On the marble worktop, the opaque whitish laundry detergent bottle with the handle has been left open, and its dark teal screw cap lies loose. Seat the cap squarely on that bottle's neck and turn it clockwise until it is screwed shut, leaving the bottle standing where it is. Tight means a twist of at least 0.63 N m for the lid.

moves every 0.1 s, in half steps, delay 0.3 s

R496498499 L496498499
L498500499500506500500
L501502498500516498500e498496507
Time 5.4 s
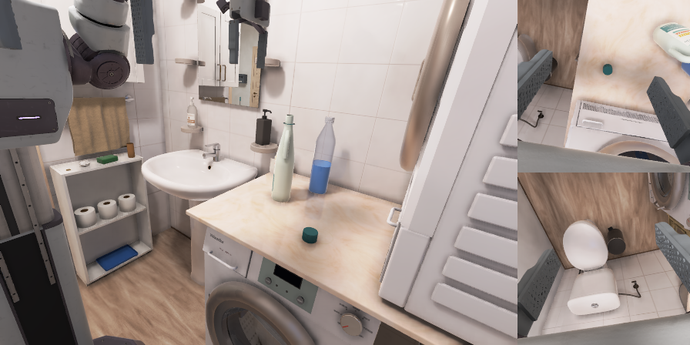C522 R453504313499600500561501580104e385424303 L492495417499600499562501579104e440422378

L507506496500526498500
L513510495500532500500
L521520495502536500500
R498500500 L527526491500536500500
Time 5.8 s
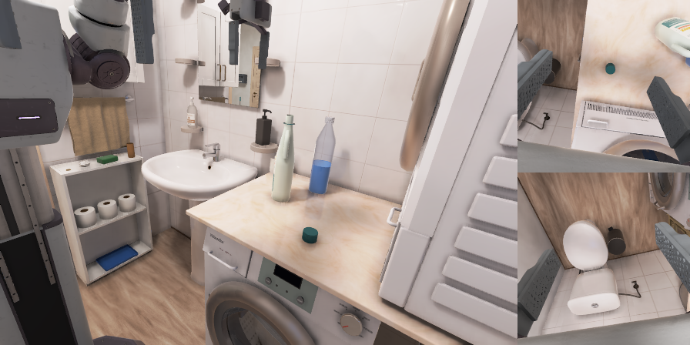C522 R453504313499600500561501580104e385424304 L493496417500600499568501573104e440422379

L532532488500536500500
L536538487500536500500
L539546484500536498500
L545552482500536498500
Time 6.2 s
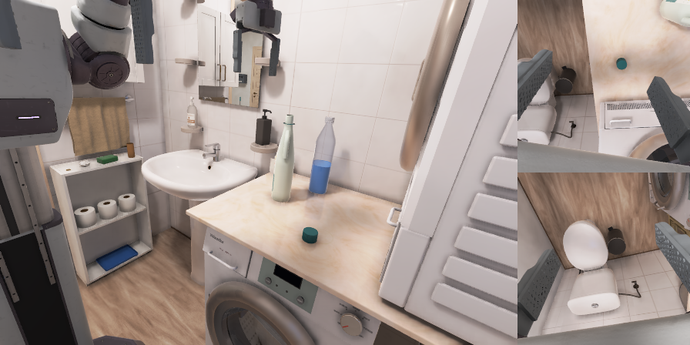C522 R453504313499600500561501580104e385424304 L498501415499600500585501553104e445424378

L549562481500538498500
L551570481500538498500
L549576481500534500500
L549582483502534500500
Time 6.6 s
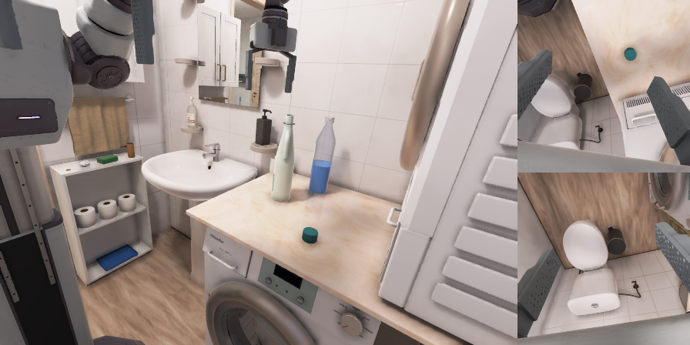C522 R453504313499600500561501580104e385424304 L509514411499600500597501524104e457433377

L547588484501532498500
L545588482500530498500
L543588483500530498500
L542588485500528498500
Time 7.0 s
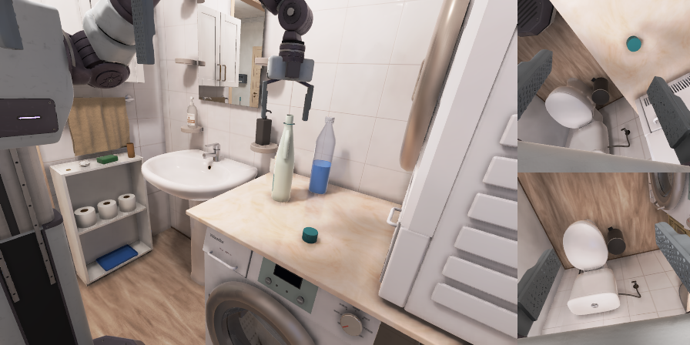C522 R453504313499600500561501580104e385424304 L519530408498600501600502501104e466443376

L542592485500526498500
L542594485500526498500
L542594485500526498500
L540594488500524498500
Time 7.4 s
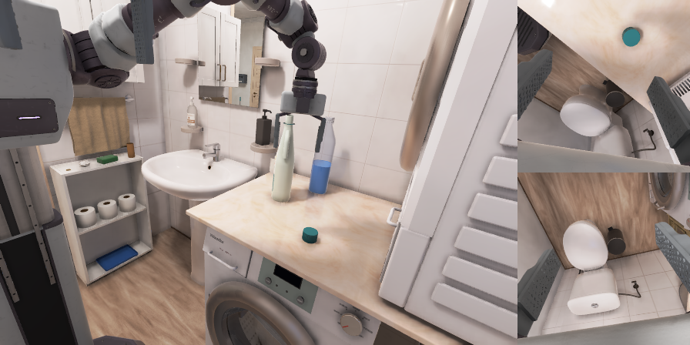C522 R453504313499600500561501580104e385424303 L528549404498600501598502479104e477457375

L537596491500522498500
L532600490500522498500
L527598491501522498500
L523596492501522498500
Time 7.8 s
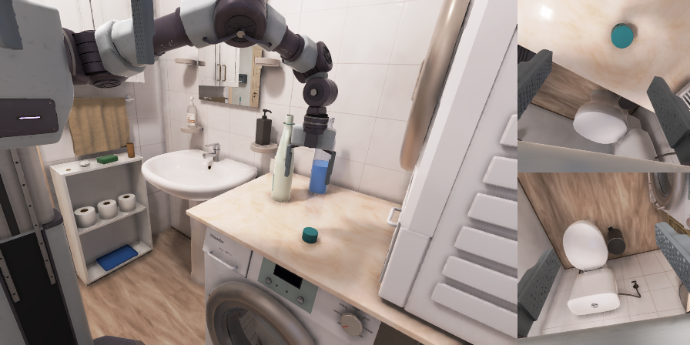C522 R453504313499600500561501580104e385424303 L537571402498600501592502461104e485473379

L519584493499520496500
L514570497499516496500
L508544498500510498500
hold
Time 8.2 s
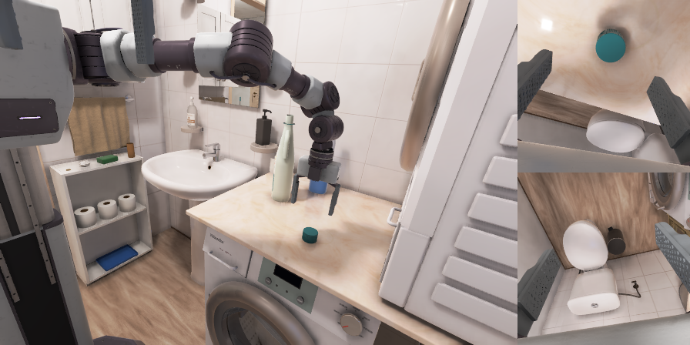C522 R453504313499600500561501580104e385424303 L543592400498600501584502446104e490492384

L498498499
hold
hold
hold
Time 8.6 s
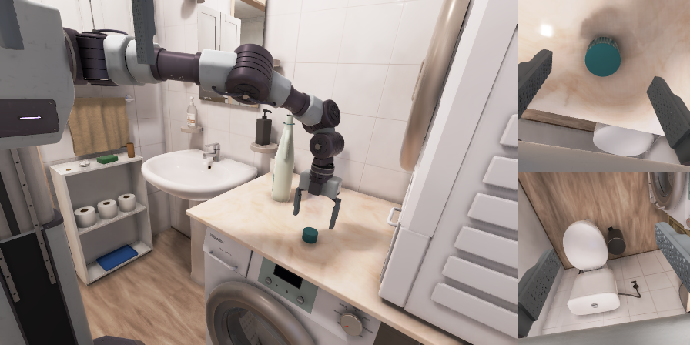C522 R453504313499600500561501580104e385424303 L545601400499600501580501441104e491501388

hold
L492496500
L490496501
hold
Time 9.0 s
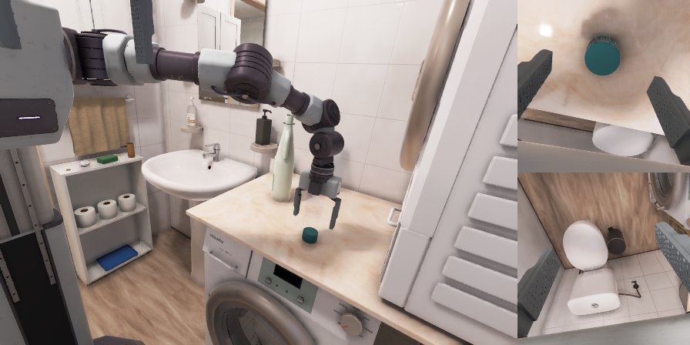C522 R453504313499600500561501580104e385424303 L545600400500600501581501441104e491501388

hold
hold
L492520500500500500464
L490544501
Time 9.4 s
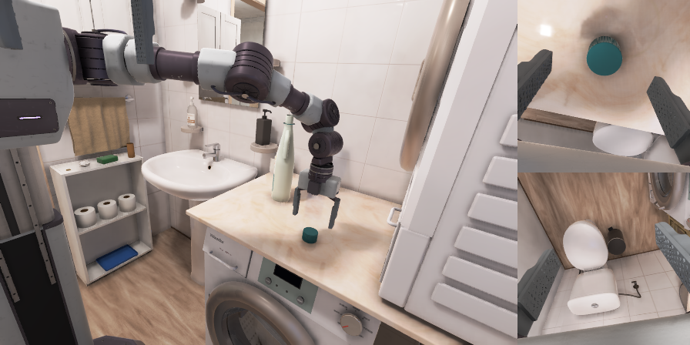C522 R453504313499600500561501580104e385424303 L545600400500600501581501441104e491501387

L492554500
L496550501
L496540501e497552528
L496530501
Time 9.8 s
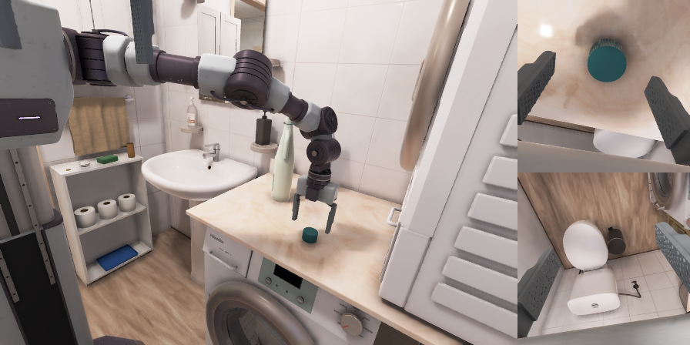C522 R453504313499600500561501580104e385424303 L544607400499600501581501441093e491504388

L494514501
L494502501
hold
L495496497500500500462
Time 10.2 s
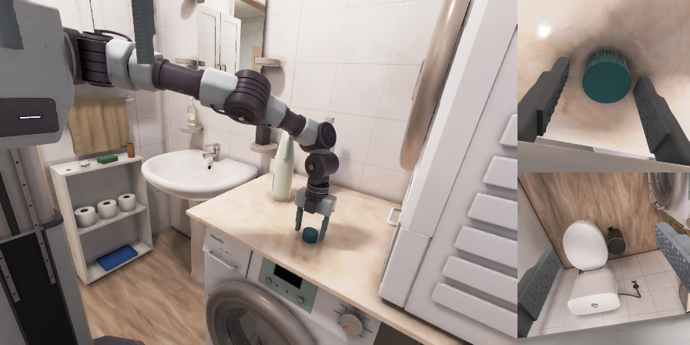C522 R453504313499600500561501580104e385424303 L544615400499600501581501441068e490514392

hold
hold
hold
hold
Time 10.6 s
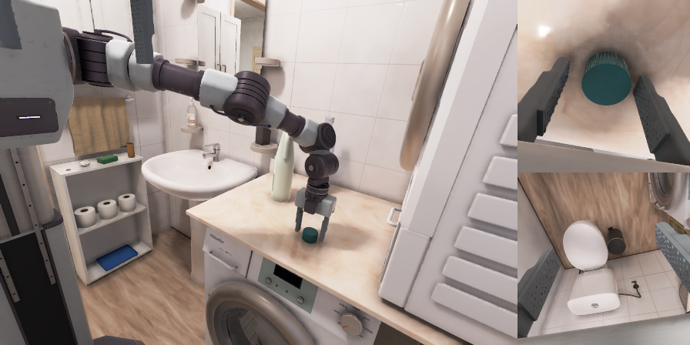C522 R453504313499600500561501580104e385424303 L545615400499600501581501441068e490514393

hold
hold
hold
hold
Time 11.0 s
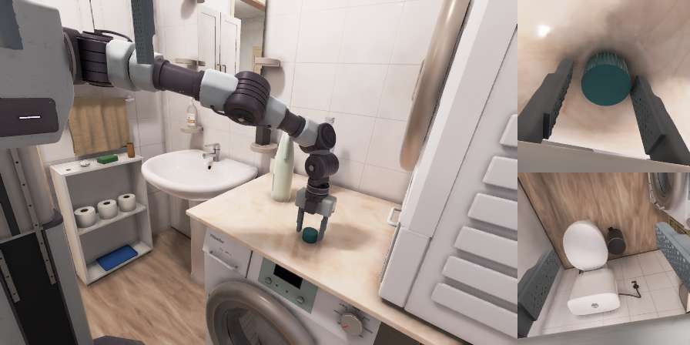C522 R453504313499600500561501580104e385424303 L545616400499600501581501441056e490514393

hold
hold
hold
hold
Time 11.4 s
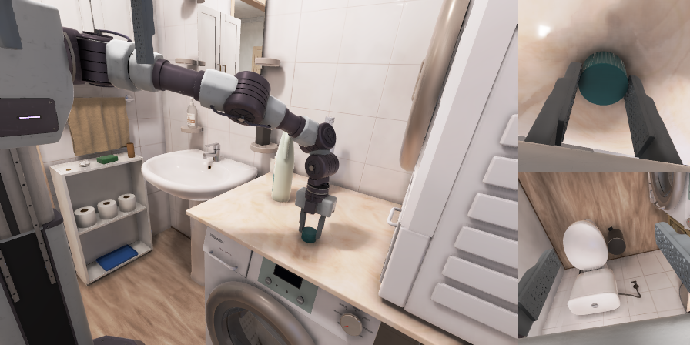C522 R453504313499600500561501580104e385424303 L545615400499600501581501441044e490514393

hold
L492496500
hold
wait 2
L494470500
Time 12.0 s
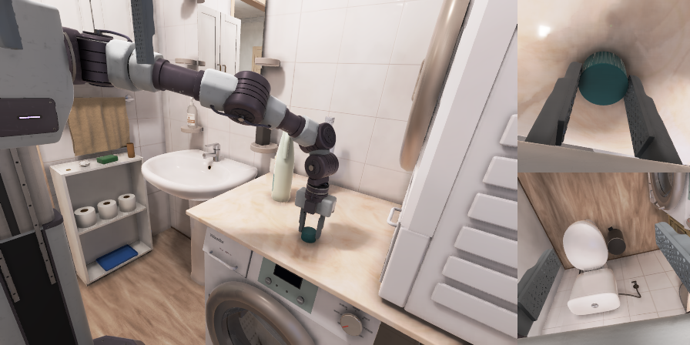C522 R453504313499600500561501580104e385424303 L544615400499600501581501441044e490514393

L494440501
L493416512500492500500
L489406523500484500500
L488400528500482500500
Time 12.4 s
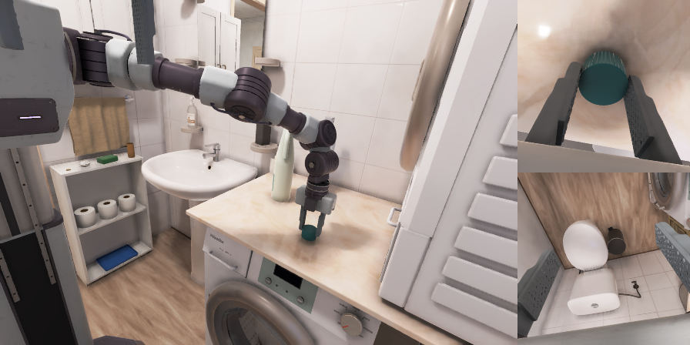C522 R453504313499600500561501580104e385424303 L545612400500600501581501441044e491512392

L488400526500480502500
L488402528500480502500
L488404534500480502500e495444514
L483406537500480500500
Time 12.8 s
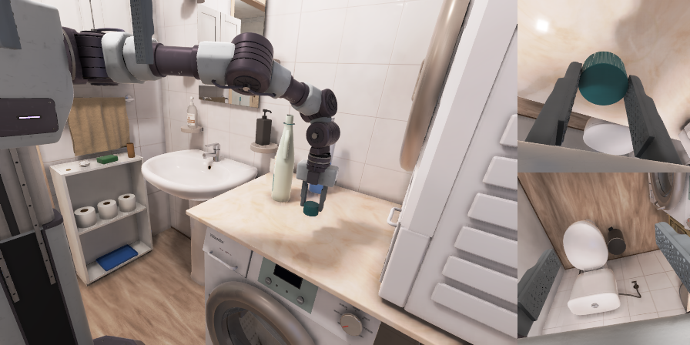C522 R453504313499600500561501580104e385424303 L544592405500600500587500450044e491497387

L480406542500480500500
L483406546500478502500
L486408549500478502500e485434553
L485412555500480500500
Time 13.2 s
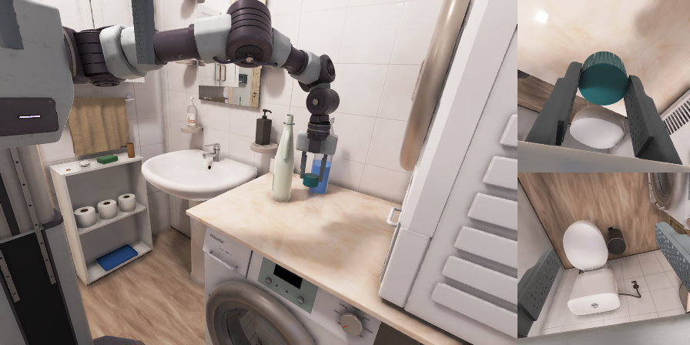C522 R453504313499600500561501580104e385424303 L542571412500600500593500464044e489482388

L480416561500478500500
L479422563500478500500
L478426568500476502500
L478432574500476502500
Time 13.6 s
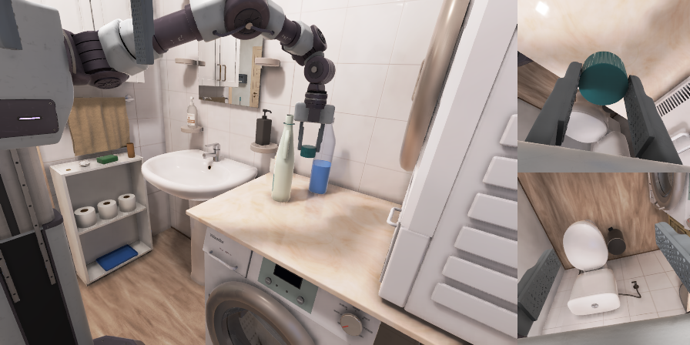C522 R453504313499600500561501580104e385424303 L540552423500600500598500479044e486467396

L477438580500476500500
L474444585500474500500
L475450589502472500500
L476462591502472500500
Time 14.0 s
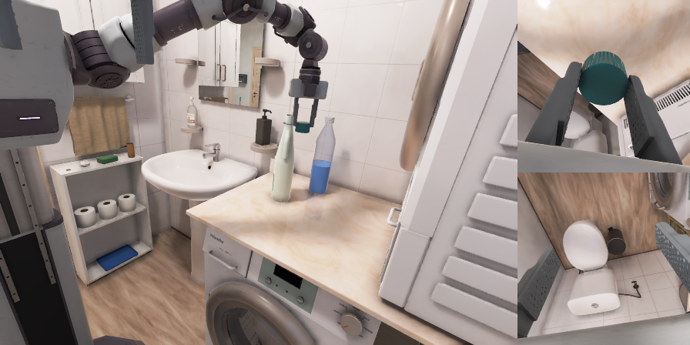C522 R453504313499600500561501580104e385424303 L536537439499600500600501497044e481457409

L478474590500472500500
L481488579500476500500
L482498560502482500500
L488500532502490500500
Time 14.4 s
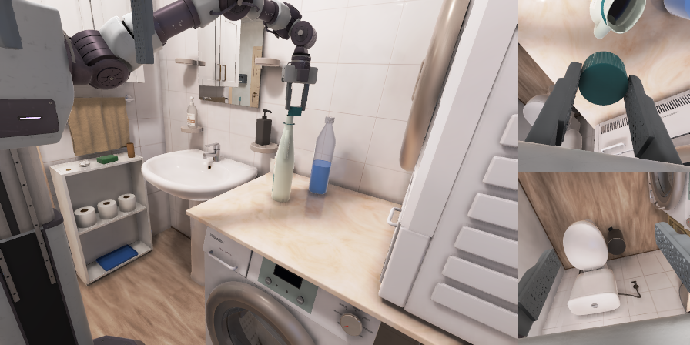C522 R453504313499600500561501580104e385424303 L532527461499600500598501521044e473453432

L494498508
hold
hold
hold
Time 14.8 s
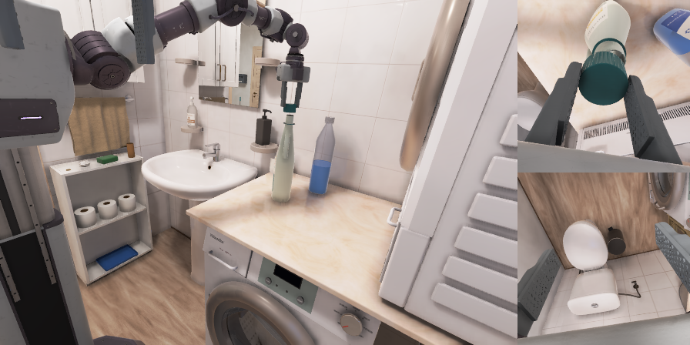C522 R453504314499600500561501580104e385424303 L530527470499600500596501529044e471455438

hold
L494500501
L496500501
hold
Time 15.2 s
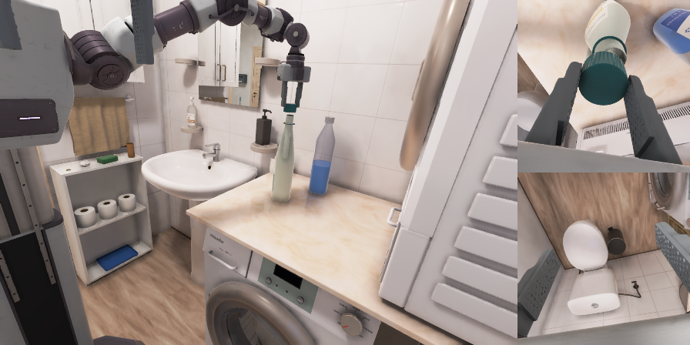C522 R453504313499600500561501580104e385424303 L530527469499600500596501529044e471455438

hold
hold
hold
L497500503494500501500
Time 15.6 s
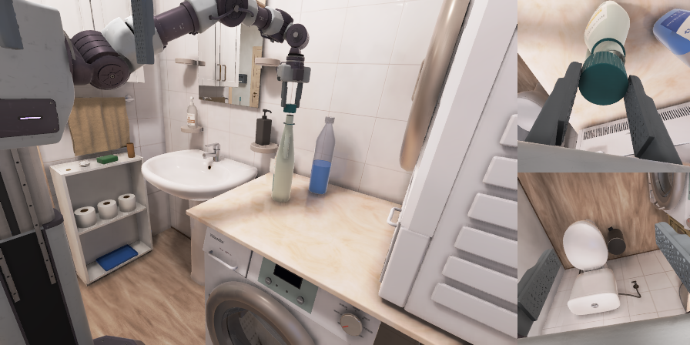C522 R453504313499600500561501580104e385424303 L530527470499600500596501529044e471455438

L498500507488500503500
L499498511484500502500
L501496512484500502500
L500500506486500503500
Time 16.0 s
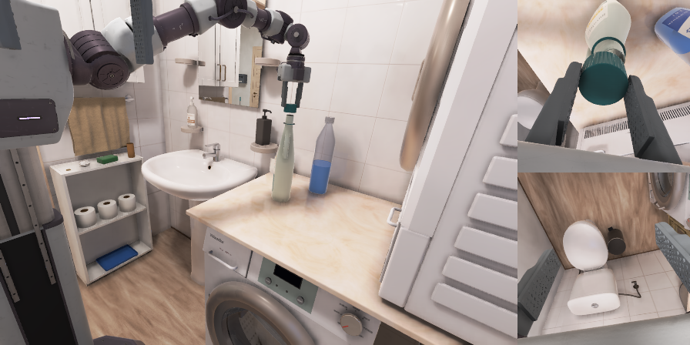C522 R453504313499600500561501580104e385424303 L531527470498600497596503529044e470456441

L496504501490500502500
L496504499
L496504499
L493506498500500500500
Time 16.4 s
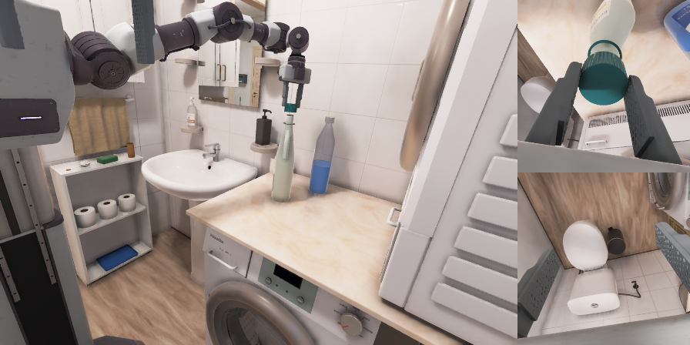C522 R453504314499600500561501580104e385424303 L531527472496599486596508528044e468465452

L493508498
L492506494
L491502490
L492500492e504504499
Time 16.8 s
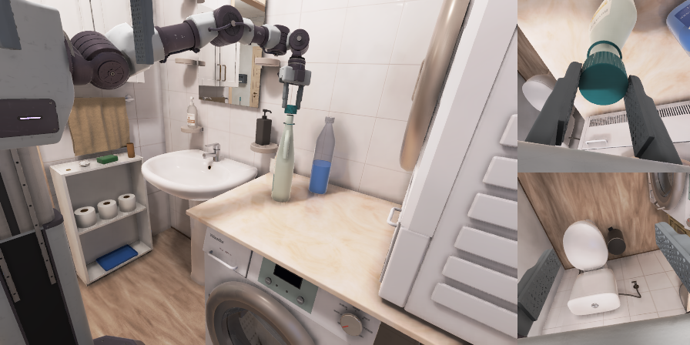C522 R453504313499600500561501580104e385424303 L532528472495599485596509528044e468467453

L495502495504500499500
L496504499510500498500
L496504499516500496500
L494504500517500496500
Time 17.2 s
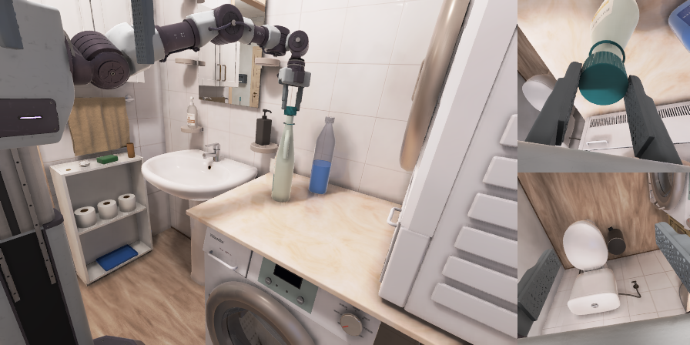C522 R453504313499600500561501580104e385424303 L531530471496599485596509528044e468466452

L494504500517500496500
L494502500512500497500
hold
hold
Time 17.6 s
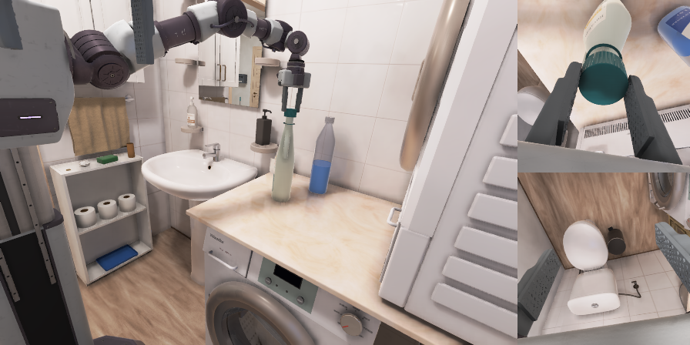C522 R453504313499600500561501580104e385424303 L531531471498600496596503529044e471462446

hold
L496510499e507516502
L495520497
L496524499
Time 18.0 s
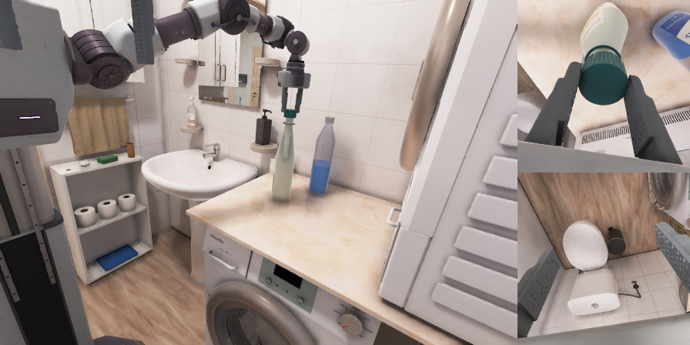C522 R453504313499600500561501580104e385424303 L531532471499600500596501529044e473460441

L496518499502506500500
L494510501502530500500
L497508503500558498500
L499508502500584500500e504516507
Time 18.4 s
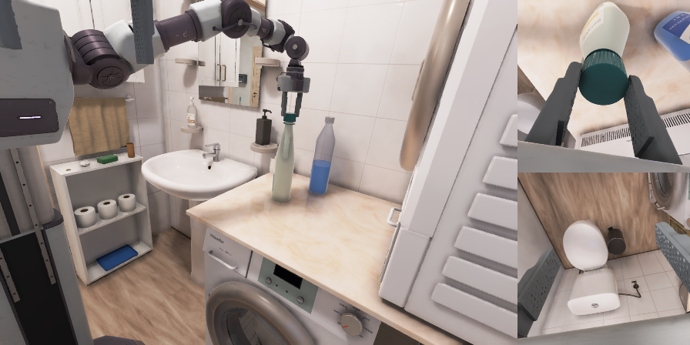C522 R453504313499600500561501580104e385424303 L531536471499600500596501527044e474462440

L500508502500598500500e503506497
L500508500500606498500e504506499
L498508500500608498500e505512503
L498508500500608498500e502510501
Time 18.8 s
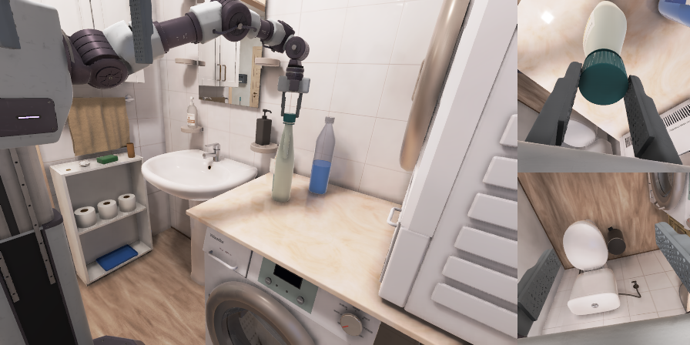C522 R453504313499600500561501580104e385424303 L530536471499600501598501480044e474464441

L498508500500606498500e502508500
L498508499500608498500e504508501
L500508498498608500500e504506501
L498508499498608500500e502506501
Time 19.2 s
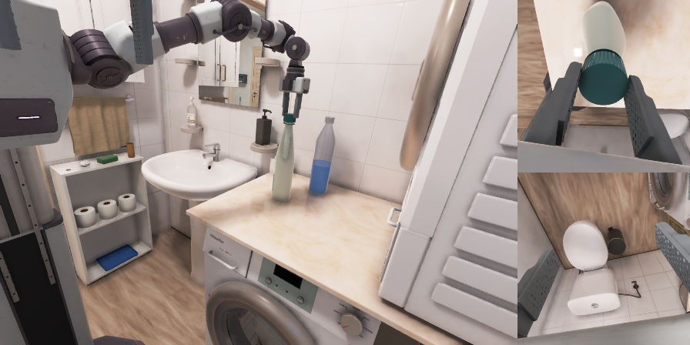C522 R453504313499600500561501580104e385424303 L530536472499600502555502416044e475464441

L497508497500606498500e502506500
L495508497500608500500e503506497
L495508497498608500500e504506499
L495510497498608500500e504504499
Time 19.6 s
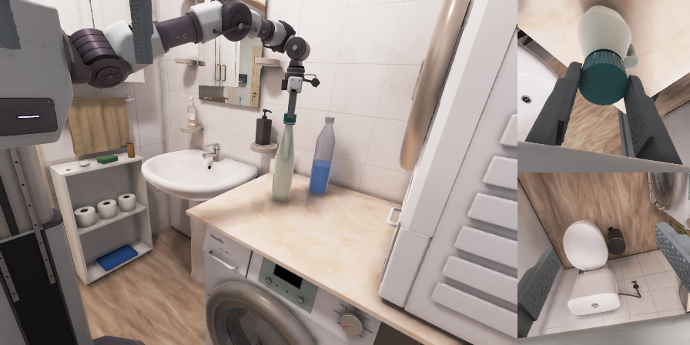C522 R453504313499600500561501580104e385424303 L530536473501600501478502402044e475463440

L495510495498608500500e504506499
L495512495500610500500e504508499
L495514497500608500500e504510501
L494518500499608502500e503510503
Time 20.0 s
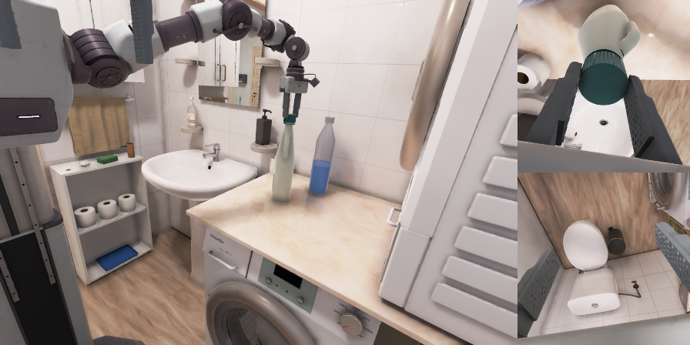C522 R453504313499600500561501580104e385424303 L531536474502600501410502456044e475463439

L494520500499604502500e504508501
L494522501499590502500e506512499
L494524501499572502500
L496526501499542502500e506514500
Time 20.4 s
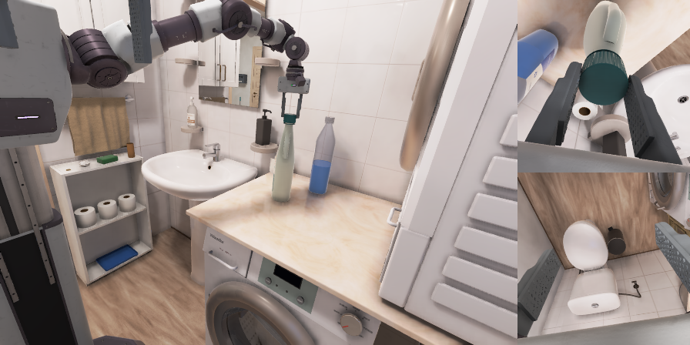C522 R452504313499600500561501580104e385424303 L532536473502600500406502534044e475462439

hold
hold
hold
L496526501499518502500
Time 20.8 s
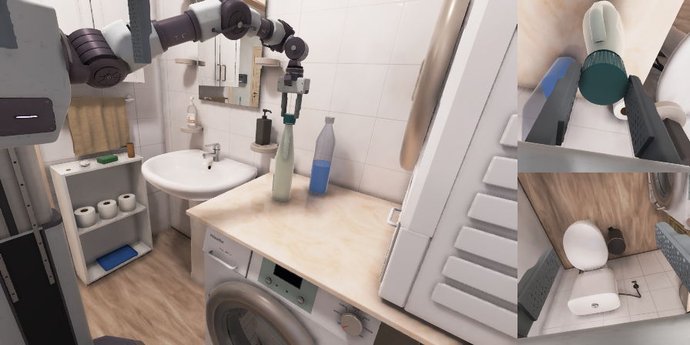C522 R452504313499600500561501580104e386424304 L532536473501600500423501563044e475463439

L494528501499534502500e507514496
L494530501499542502500
L496532501499544502500e509512494
L497532503499544502500
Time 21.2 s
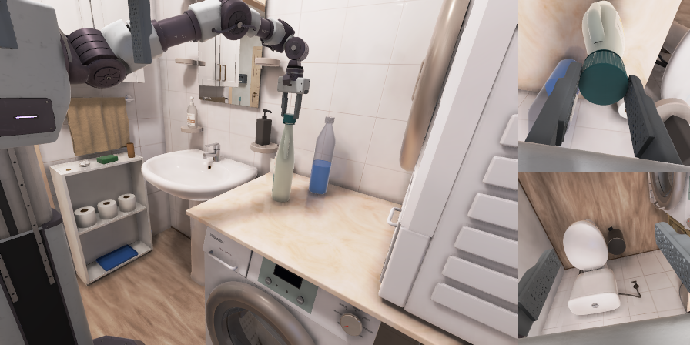C522 R452504313499600500561501580104e386424304 L532536473501600500429501570044e475463439

L495532505499540504500e510516498
L494532508501534504500
L492532510501530504500
R501500504 L492532510501528504500
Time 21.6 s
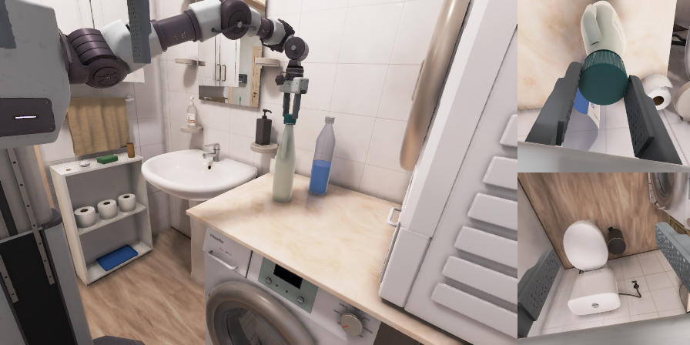C522 R452504313499600500561501580104e386424304 L533536472502600499454502589044e475463439

L493532512503528503500
L495534514503526503500e510512489
L498534515503522503500
L498534515503514503500
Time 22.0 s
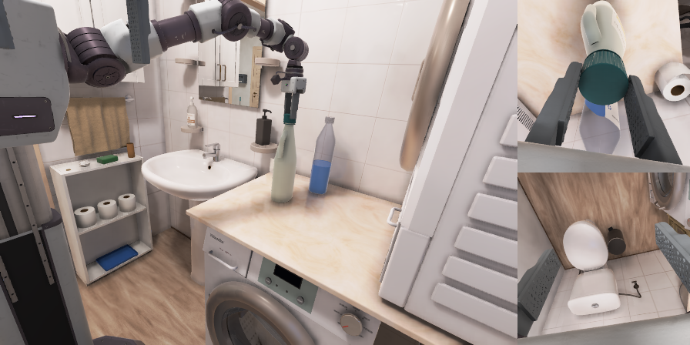C522 R452504313499600500561500580104e386424303 L532536471501600498475502597044e475464440

hold
hold
hold
R504504517506510507500 L500522515
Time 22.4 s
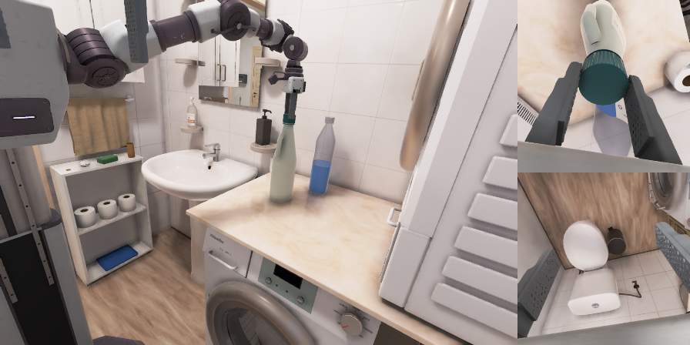C522 R452504312499600500561500580104e386424304 L532536470501600498489502599044e475464440

R506508532512520514500 L500508515
R509514545517528518500 L501496512
R508520556519534520500 L498484507
R503526559524536521500 L491478496
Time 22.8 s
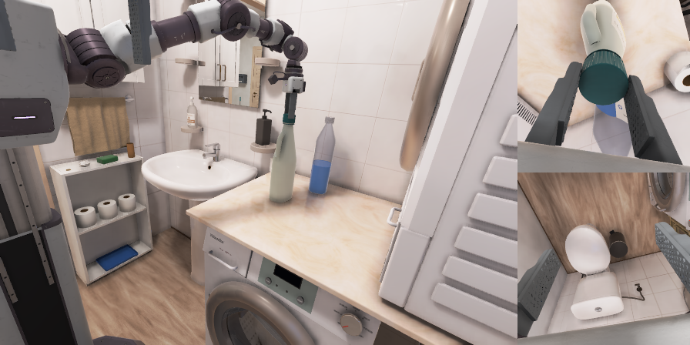C522 R452504314496600504565500576104e387425303 L532536471501600498489503599044e475464440

R500528558527536518500 L480474478e507468455
R503536559529538517500 L465474453
R508544562531536515500 L452482434e510456411
R513546569530536513500 L444486419
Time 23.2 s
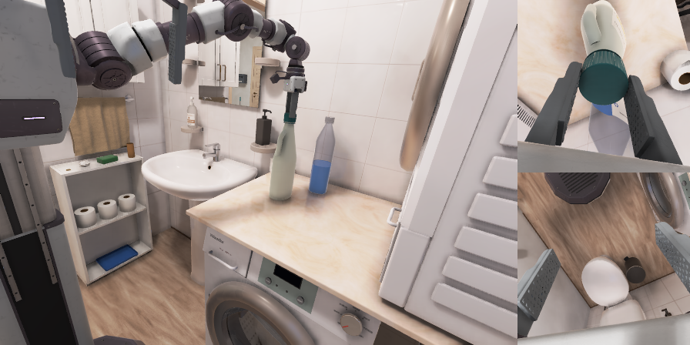C522 R455509328484596521581501558104e396432301 L533535473500600499488501599044e474462440

R517546574532538511500e540588438 L440490412e502466386
R518550578533538508500 L440492410e490470389
R518554578533536506500 L438492411
R517558574533536502500 L436488411e482484397
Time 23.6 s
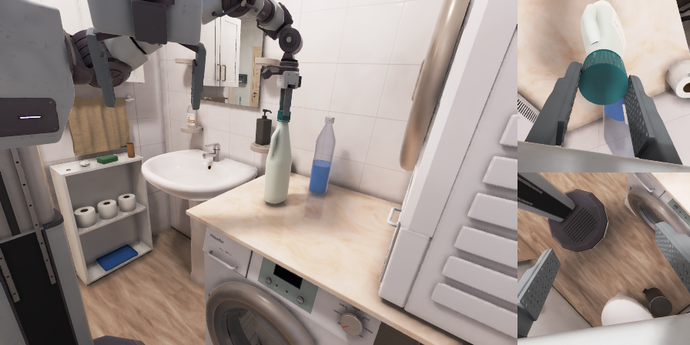C522 R458518342482587546594501534104e406447288 L524532458501600500488500599044e477452417

R516560572535538499500e524638447 L438490409
R518562570535538499500 L437494407
R521564567534538497500 L439496408e467498409
R524566568533538494500 L440496418
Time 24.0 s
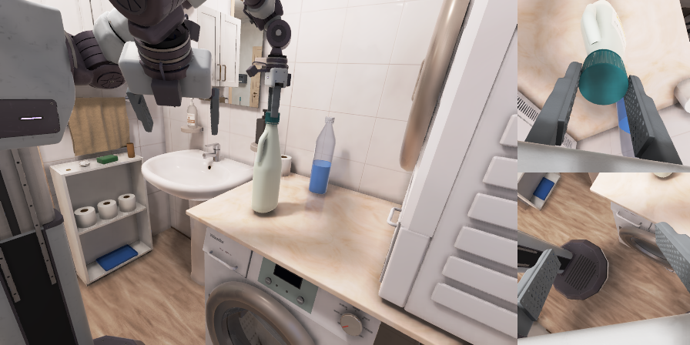C522 R464530359494573568600501507104e412469275 L512532439500600499488501599044e474447392

R524566568533538492500 L442492428
R525570564532538490500 L452492442
R523574558532538488500 L466496455e475500457
R523576550529538484500 L479502468
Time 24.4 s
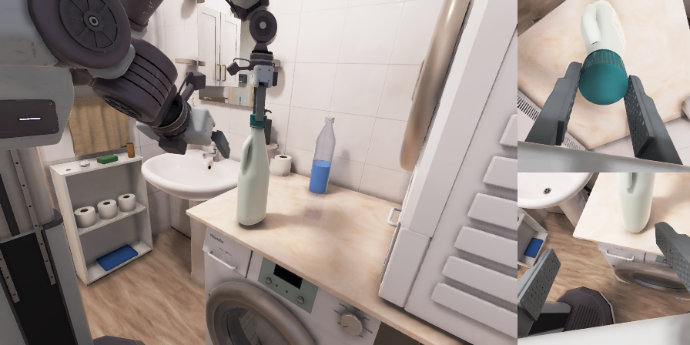C522 R469544374517554583598501480104e414499268 L500533419500600499488501599044e467446371

R522574544527536485500 L487508481
R517562535523532486500 L492510492
R510546524517524487500 L494508500
R501524512510514491500
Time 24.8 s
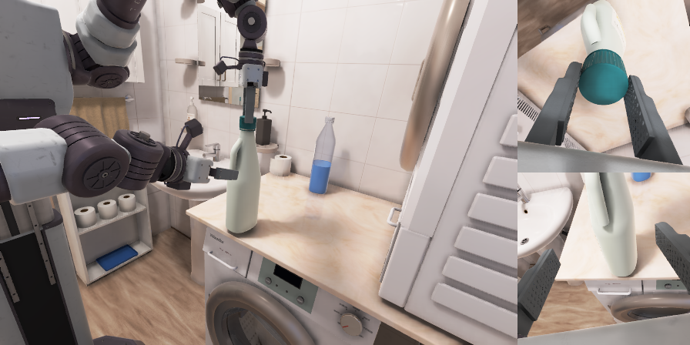C522 R476559386543532584589501454104e410529271 L494534410500600499488501599044e461446360

R497508503503506495500
L495492497
hold
L496494499
